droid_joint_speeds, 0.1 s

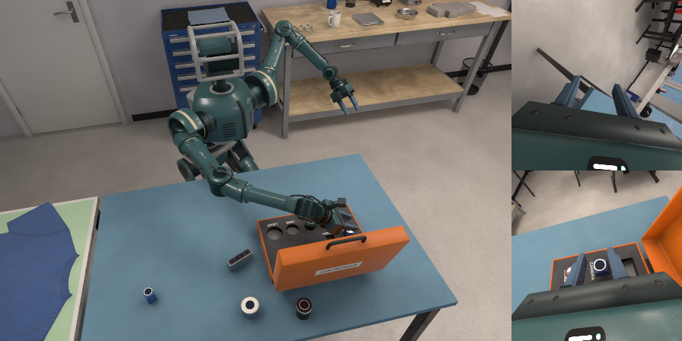R joints 88 17 -87 40 -54 47 -49, 731 -59 917, 45 69 -57, 83 -55 0, 38. L joints 34 132 -60 121 132 -17 -114, 357 523 918, 70 0 -71, 71 -1 70, 60. Torso joints 267. Base. Camera 1025 -789 1857, -52 51 -69, 71 70 -3

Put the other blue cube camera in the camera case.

[0.14, 0.47, -0.23, 0.73, -0.18, -0.22, 0.54, 0.65, 0.01, 0.02, 0.00, 0.02, 0.00, 0.00, 0.00, 0.46, 0.000, 0.000, 0.000, 0.00]
